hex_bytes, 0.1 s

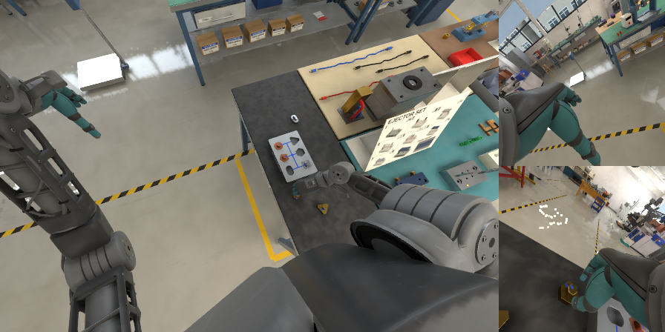R 234 772 127, 0 100 1, -97 0 -25, 22, tips 15 21 124, 15 72 125, 7 43 74, -10 40 66. L -408 357 247, 0 100 0, 59 0 -81, 96, tips 15 12 123, 21 -106 124, 4 -106 125, -13 -107 122. Base. Camera 835, 0 95 31, 100 0 0

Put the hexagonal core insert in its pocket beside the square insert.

80A801814800800800C5E800800800800800800800800800800800800800800800800800800000800800800800800800800800800800800800800800800
